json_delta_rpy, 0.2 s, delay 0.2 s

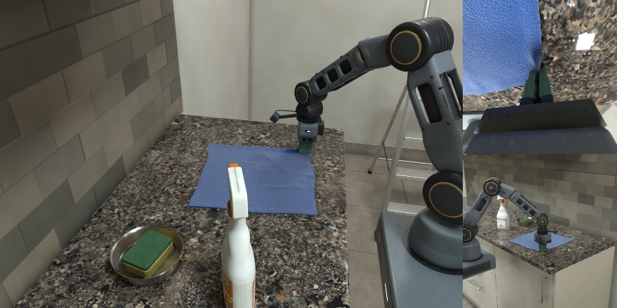R 394 -301 20, 0 0 -100, 11 -99 0, 4. Camera 371 699 602, 22 -83 -52, -97 -24 -2

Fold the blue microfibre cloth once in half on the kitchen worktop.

{"arm": {"position": {"x": -3.6, "y": 27.2, "z": 32.9}, "rotation": {"roll": 0.4, "pitch": 0.1, "yaw": 0.0}, "grip": 0.00}}
